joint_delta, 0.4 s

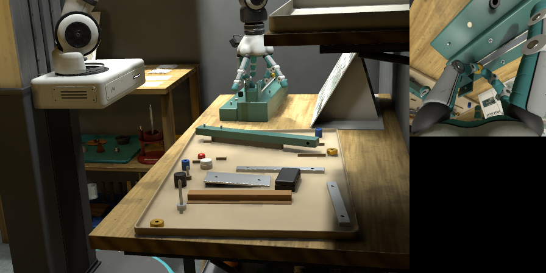R joints -27 23 110 0 46 31, 503 228 97, 1 0 -100, 100 -7 1, 79, tips 0 -12 146, 110 -36 131, 10 9 146, -68 95 129, -112 -37 130. Torso joints 574. Base. Camera 764 -1410 438, -24 93 -29, 97 24 -6

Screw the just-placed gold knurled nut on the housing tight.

R501504500501500983509t500492503i501500501m496508503r500500500l499500499 B500500500
